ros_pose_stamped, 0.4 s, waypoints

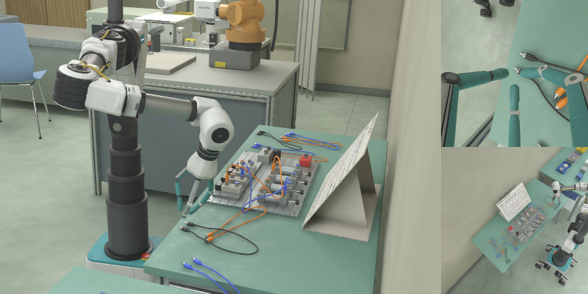R 352 -464 65, -32 14 -94, 86 -37 -35, 20, tips 0 -16 199, 14 8 200, -14 8 199. Base. Camera 688 -1800 787, -17 92 -36, 98 19 3
pose: {position: {x: 0.3521, y: -0.4641, z: 0.0655}, orientation: {x: -0.823, y: -0.540, z: 0.099, w: 0.148}}
gripper: {position: 0.0200}
thumb: {thumb_x: 0.0000, thumb_y: -0.0164, thumb_z: 0.1995}
index: {index_x: 0.0139, index_y: 0.0084, index_z: 0.1996}
middle: {middle_x: -0.0143, middle_y: 0.0082, middle_z: 0.1994}
base: {forward: 0.0000, left: 0.0000, turn_left: 0.000}

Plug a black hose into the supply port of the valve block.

pose: {position: {x: 0.3523, y: -0.4634, z: 0.0355}, orientation: {x: -0.824, y: -0.540, z: 0.095, w: 0.144}}
thumb: {thumb_x: 0.0000, thumb_y: -0.0166, thumb_z: 0.1996}
index: {index_x: 0.0144, index_y: 0.0084, index_z: 0.1994}
middle: {middle_x: -0.0147, middle_y: 0.0083, middle_z: 0.1997}
base: {forward: 0.0001, left: -0.0001, turn_left: 0.000}
